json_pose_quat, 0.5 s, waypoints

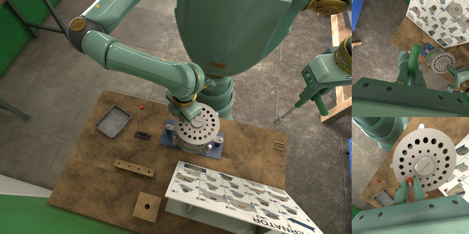R 403 -73 968, 0 0 -100, 59 81 0, 18. L 360 218 1171, 0 0 -100, 39 -92 0, 14. Base. Camera 675 -20 1574, -40 -11 -91, -28 96 0
{"right": {"position": [0.403, -0.073, 0.968], "rotation": [0.000, -0.308, -0.952, -0.001], "gripper": 0.018}, "left": {"position": [0.360, 0.218, 1.171], "rotation": [0.001, -0.980, -0.201, 0.000], "gripper": 0.014}, "base": [0.000, 0.000, 0.000]}

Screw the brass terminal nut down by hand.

{"right": {"position": [0.402, -0.073, 0.969], "rotation": [0.000, 0.230, -0.973, 0.001]}, "left": {"position": [0.360, 0.219, 1.172], "gripper": 0.000}}
